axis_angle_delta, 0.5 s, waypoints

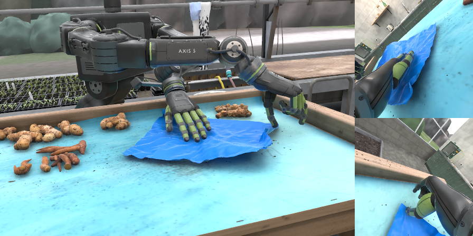R 716 -206 925, 17 5 -98, 96 22 17, 30, tips 15 16 125, 15 78 125, 6 43 74, -10 40 66, -21 39 60. L 462 -301 866, 16 -15 -98, -70 68 -22, 30, tips 55 -104 74, 26 -143 98, 4 -155 101, -17 -144 99, -39 -123 85. Camera 843 -971 1181, -48 82 -31, 87 49 -5

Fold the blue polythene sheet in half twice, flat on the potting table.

right position: -0.7 -3.3 5.3; rotation: -0.26 0.97 -0.04 6.5; gripper: 3.0; thumb: 0.0 0.0 0.0; index: 0.0 0.0 0.0; middle: 0.0 0.0 0.0; ring: 0.0 0.0 0.0; little: 0.0 0.0 0.0
left position: 0.0 0.0 -0.1; rotation: 0.60 0.80 -0.03 0.4; gripper: 2.9; thumb: 0.0 0.0 0.1; index: 0.1 0.2 0.2; middle: 0.0 0.1 0.1; ring: 0.0 0.1 0.0; little: 0.0 0.1 0.1
